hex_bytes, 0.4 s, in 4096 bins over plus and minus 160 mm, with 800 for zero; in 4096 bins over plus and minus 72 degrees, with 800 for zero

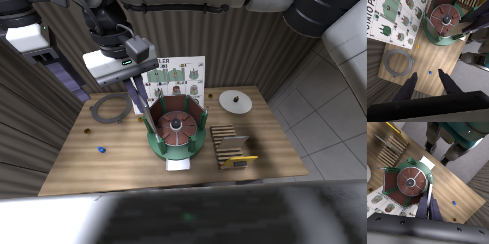R -121 282 246, 0 100 0, -83 0 -56, 7. L -312 254 294, 0 100 0, 56 0 -83, 70. Base. Head -3 56. Camera 599, 0 83 56, 100 0 0

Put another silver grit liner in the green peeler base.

8088049378038027FCFFF800800800800800800743800800800800800
